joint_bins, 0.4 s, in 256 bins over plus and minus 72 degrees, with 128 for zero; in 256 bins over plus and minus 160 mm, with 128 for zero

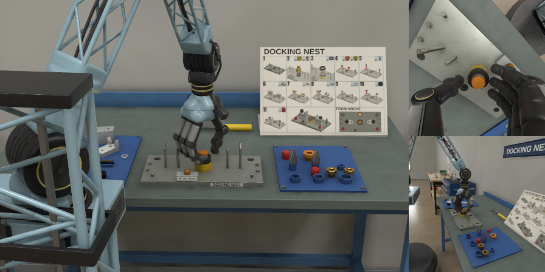R joints 48 26 24 122 -18 36 -144, 537 -248 65, 0 -1 -100, -69 72 0, 53, tips 0 -39 176, 30 36 178, 0 37 178, -30 36 178. Torso joints 478. Base. Camera -911 -462 750, 91 13 -40, 14 -99 -1

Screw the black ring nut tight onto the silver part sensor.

127 130 126 128 128 126 131 76 128 130 129 128 127 129 128 127 129 128 126 129 128 128 128 128
